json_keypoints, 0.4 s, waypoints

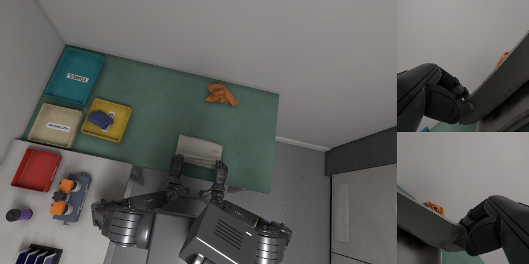R 382 -99 76, 74 0 -67, 67 0 74, 0, tips 14 37 103, 17 50 106, 4 46 106, -11 41 102, -23 42 92. L 384 89 58, 74 0 -67, -67 0 -74, 0, tips 14 -35 103, 18 -48 106, 4 -46 105, -11 -40 102, -24 -42 92. Base. Camera 156 92 1213, 31 -6 -95, 15 -98 11
{"right": {"points": [293.0, -99.3, 156.7, 375.5, -98.9, 69.0, 388.9, -98.9, 83.9], "thumb": [13.5, 36.6, 102.6], "index": [17.2, 50.2, 106.0], "middle": [3.7, 46.4, 105.9], "ring": [-10.7, 41.0, 102.4], "little": [-23.4, 42.5, 91.7]}, "left": {"points": [294.5, 89.7, 138.5, 377.0, 89.3, 50.8, 390.4, 89.3, 65.7], "thumb": [13.6, -35.1, 103.3], "index": [18.4, -47.9, 105.8], "middle": [3.6, -46.2, 105.5], "ring": [-10.9, -40.3, 102.0], "little": [-23.5, -42.1, 92.0]}, "base": [0.0, 0.0, 0.000]}

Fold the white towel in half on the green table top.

{"right": {"points": [292.3, -99.3, 150.8, 373.7, -99.3, 62.1, 387.2, -99.3, 76.8], "thumb": [14.7, 51.0, 96.0], "index": [16.8, 36.7, 100.7], "middle": [4.1, 39.6, 102.3], "ring": [-10.6, 41.2, 102.3], "little": [-23.4, 42.9, 91.7]}, "left": {"points": [295.2, 89.6, 135.3, 376.5, 89.1, 46.5, 390.1, 89.1, 61.1], "thumb": [15.2, -50.5, 95.9], "index": [17.0, -36.0, 100.7], "middle": [4.0, -39.1, 102.1], "ring": [-10.9, -41.1, 102.0], "little": [-23.5, -42.6, 92.0]}, "base": [-0.2, 0.1, 0.000]}
